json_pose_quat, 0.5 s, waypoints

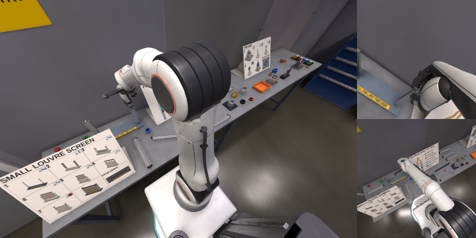R 635 49 204, 0 0 -100, 100 0 0, 15, tips 22 50 176, 34 86 177, 9 86 177, -15 61 79, -31 60 72. Base. Head -34 52. Camera 4 114 778, 51 -34 -79, -56 -83 0
{"arm": {"position": [0.635, 0.049, 0.204], "rotation": [0.000, 0.708, 0.706, -0.001], "gripper": 0.015, "thumb": [0.022, 0.050, 0.176], "index": [0.034, 0.086, 0.177], "middle": [0.009, 0.086, 0.177], "ring": [-0.015, 0.061, 0.079], "little": [-0.031, 0.060, 0.072]}, "base": [0.000, 0.000, 0.000], "head": [-0.592, 0.907]}

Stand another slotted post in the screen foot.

{"arm": {"position": [0.635, 0.049, 0.198], "rotation": [0.001, 0.711, 0.704, 0.000], "gripper": 0.001, "thumb": [0.024, 0.067, 0.171], "index": [0.032, 0.077, 0.175], "middle": [0.008, 0.078, 0.174], "ring": [-0.014, 0.061, 0.079], "little": [-0.030, 0.059, 0.073]}}
